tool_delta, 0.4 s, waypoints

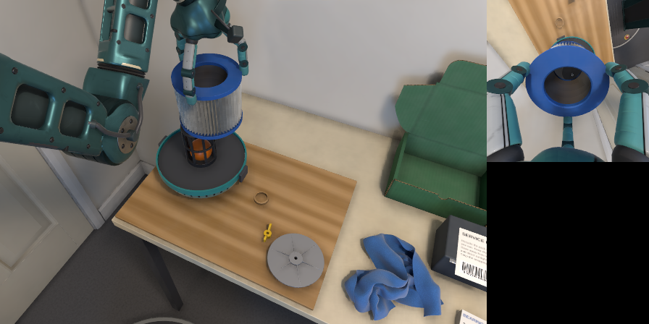R -74 404 550, 0 100 0, -98 0 -20, 128, tips 0 -72 154, 62 36 154, -64 37 154. Base. Camera 747, -1 78 63, 100 1 0

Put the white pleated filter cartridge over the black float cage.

R477533507499500495485t500523501i468482500m534479501 B500500500
